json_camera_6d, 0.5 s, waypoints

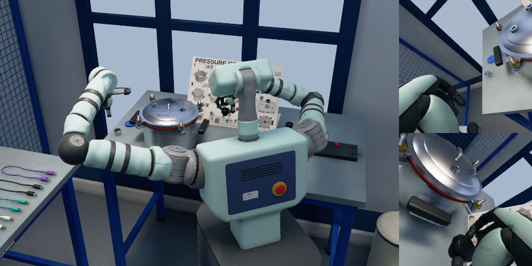R 104 -87 1876, 2 85 52, -74 -34 58, 19, tips 14 17 91, 14 60 92, 5 38 53. L -331 -70 1674, 1 85 52, 32 49 -81, 18, tips 14 -18 91, 14 -60 92, 5 -37 63. Base. Camera 1924, -1 -85 -52
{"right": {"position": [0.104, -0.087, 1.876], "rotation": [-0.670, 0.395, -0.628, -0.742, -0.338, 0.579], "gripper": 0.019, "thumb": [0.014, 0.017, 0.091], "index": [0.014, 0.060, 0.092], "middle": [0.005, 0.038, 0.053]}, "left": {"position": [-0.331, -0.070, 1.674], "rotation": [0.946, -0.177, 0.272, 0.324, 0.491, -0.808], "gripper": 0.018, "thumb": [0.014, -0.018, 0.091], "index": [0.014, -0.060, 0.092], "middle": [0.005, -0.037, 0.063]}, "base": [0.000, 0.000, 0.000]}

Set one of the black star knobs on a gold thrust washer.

{"right": {"position": [-0.029, -0.073, 1.805], "rotation": [-0.510, 0.451, -0.733, -0.860, -0.254, 0.443], "gripper": 0.004, "thumb": [0.014, 0.023, 0.089], "index": [0.015, 0.052, 0.089], "middle": [0.005, 0.038, 0.053]}, "left": {"position": [-0.331, -0.070, 1.674], "rotation": [0.946, -0.177, 0.272, 0.324, 0.491, -0.808], "gripper": 0.018, "thumb": [0.013, -0.018, 0.091], "index": [0.014, -0.060, 0.092], "middle": [0.005, -0.036, 0.062]}, "base": [0.000, 0.000, 0.000]}
